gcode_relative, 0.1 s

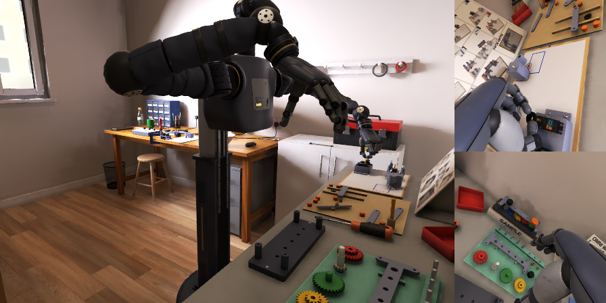R 447 -376 314, 0 0 -100, 100 0 0, 96, tips 15 -12 123, 21 106 124, 4 106 125, -13 107 122, -28 104 102. L 434 406 75, 2 -2 -100, -64 76 -3, 5, tips 18 -32 107, 18 -60 108, 7 -44 65, -10 -42 57, -22 -41 52. Base. Camera 646 -942 388, -57 79 -22, 81 59 0

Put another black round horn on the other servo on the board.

T2 G91 G1 X0.6 Y-0.2 Z-0.6 A1.5 B0.6 C-0.2 S0.0
